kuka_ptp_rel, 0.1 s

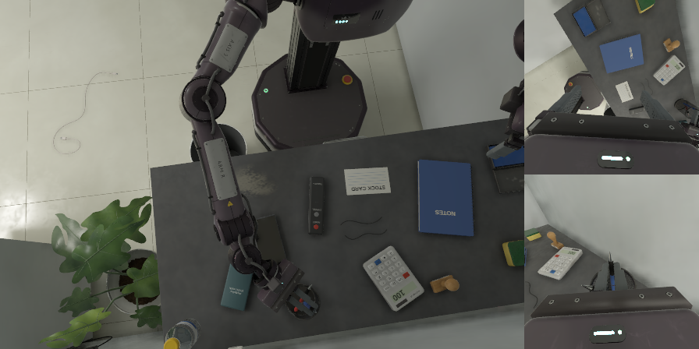R joints 83 38 -108 49 3 32 88, 796 -216 115, 67 66 -35, 70 -71 1, 9. L joints 162 14 -146 90 -73 63 -164, 487 195 366, 4 6 -100, 84 -54 0, 110. Torso joints 620. Camera 683 -318 1082, -23 4 -97, 14 99 0

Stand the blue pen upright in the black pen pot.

R: PTP_REL {A1 0.04, A2 0.02, A3 0.01, A4 0.14, A5 -0.05, A6 -0.11, A7 -0.01}
R: GRIP(0.0)
